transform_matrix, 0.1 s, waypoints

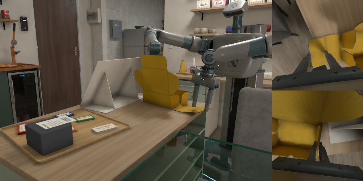R 636 -183 68, 0 0 -100, 7 -100 0, 12. L 626 168 32, 1 -14 -99, 7 -99 14, 62. Base. Camera 1508 823 345, -57 -79 -21, -81 59 0
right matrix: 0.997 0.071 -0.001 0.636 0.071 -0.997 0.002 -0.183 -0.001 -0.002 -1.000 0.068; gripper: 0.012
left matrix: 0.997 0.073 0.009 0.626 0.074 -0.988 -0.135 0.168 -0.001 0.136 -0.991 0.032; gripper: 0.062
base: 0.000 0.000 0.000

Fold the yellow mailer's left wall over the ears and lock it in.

right matrix: 0.998 0.070 0.000 0.637 0.070 -0.998 -0.004 -0.183 -0.001 0.004 -1.000 0.060; gripper: 0.000
left matrix: 0.997 0.071 0.012 0.628 0.072 -0.979 -0.191 0.154 -0.002 0.191 -0.982 0.062; gripper: 0.060
base: 0.000 0.000 -0.001
